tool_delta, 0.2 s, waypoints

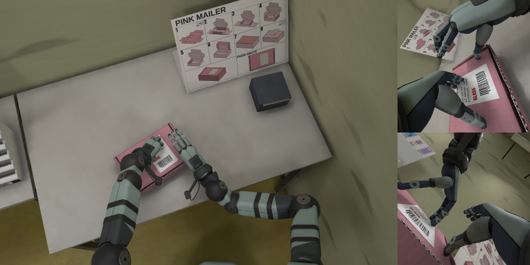R -68 1228 380, -48 52 70, -35 -85 40, 81, tips 13 -4 104, 18 89 104, 4 89 105, -11 90 102. L -148 1260 350, -7 100 -2, -43 -5 -90, 81, tips 12 11 103, 18 -89 104, 1 -95 104, -11 -90 102. Base. Camera 2143, 0 95 33, 100 0 0

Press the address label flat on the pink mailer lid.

R501494505501500499500t503489496i500500500m500500500r500500500 L509515505498500499500t500500500i500500500m500509502r500500500 B500500500
